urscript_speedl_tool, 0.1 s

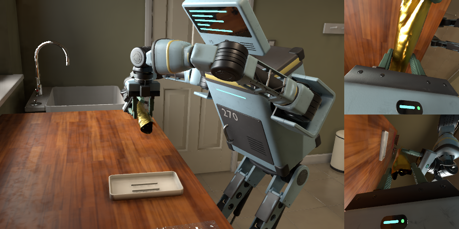R -121 348 1239, 26 0 -96, 48 -87 13, 51. L -93 344 1129, -1 100 0, 97 1 26, 45. Camera 495, 1 29 96, 100 -4 0

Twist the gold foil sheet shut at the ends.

speedl(in_tool([0.000, 0.000, 0.000, 0.00, 0.00, 0.00]), a=5) # right
rq_move(143) # right
speedl(in_tool([0.000, 0.000, 0.000, 0.00, 0.00, 0.00]), a=5) # left
rq_move(162) # left
